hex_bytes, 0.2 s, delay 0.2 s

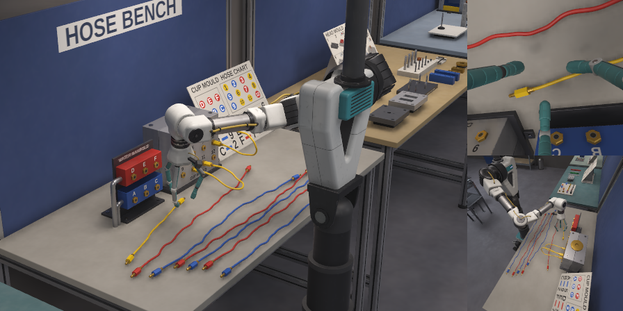R -163 1095 2160, -3 98 18, -97 2 -24, 60, tips 0 -36 200, 32 19 200, -31 18 200. Base. Camera 1159, 0 40 92, 100 0 0

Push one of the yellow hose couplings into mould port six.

74B82382E7FD7B19C9A87800800800800800800800800800800800800
